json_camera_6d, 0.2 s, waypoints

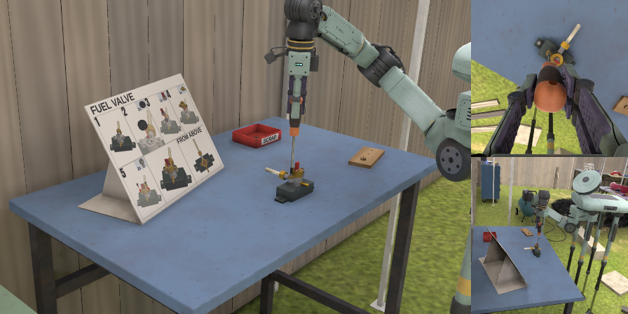R 150 -120 1442, -4 94 35, 13 -34 93, 32. Base. Camera 631, 3 -94 -35
{"arm": {"position": [0.150, -0.120, 1.442], "rotation": [-0.991, -0.079, 0.109, 0.130, -0.344, 0.930], "gripper": 0.032}, "base": [0.000, 0.000, 0.000]}

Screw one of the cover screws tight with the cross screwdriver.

{"arm": {"position": [0.149, -0.120, 1.441], "rotation": [-0.950, 0.077, -0.302, -0.310, -0.344, 0.887], "gripper": 0.000}, "base": [0.000, 0.000, 0.000]}
